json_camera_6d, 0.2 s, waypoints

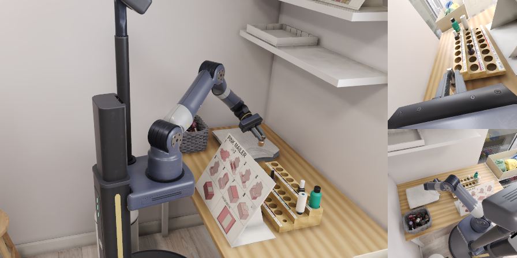R 332 42 1889, 52 75 -41, -85 40 -35, 15. Base. Camera 1034, 4 -90 -44
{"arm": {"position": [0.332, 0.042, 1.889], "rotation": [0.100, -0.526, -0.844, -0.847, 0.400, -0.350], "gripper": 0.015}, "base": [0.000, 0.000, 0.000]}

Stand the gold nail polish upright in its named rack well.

{"arm": {"position": [0.355, 0.049, 1.862], "rotation": [0.096, -0.651, -0.753, -0.852, 0.338, -0.401], "gripper": 0.010}, "base": [0.000, 0.000, 0.000]}
